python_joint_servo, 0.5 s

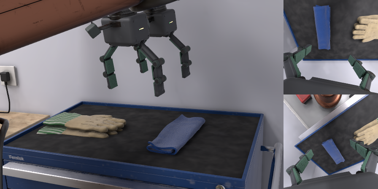R joints 106 25 -77 77 -80 86 -133, 515 132 1131, 12 6 -99, -46 89 0, 138. L joints 110 64 -100 98 103 -76 80, 659 268 1131, 15 8 -99, -46 89 0, 138. Torso joints 441. Camera 219 -660 1345, 35 90 -26, 92 -38 -5
right.servo_j([1.850, 0.433, -1.341, 1.342, -1.405, 1.495, -2.325])
right.gripper.move(0.138)
left.servo_j([1.918, 1.111, -1.740, 1.715, 1.802, -1.330, 1.398])
left.gripper.move(0.138)
torso.move(0.441)

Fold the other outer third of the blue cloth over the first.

finish()
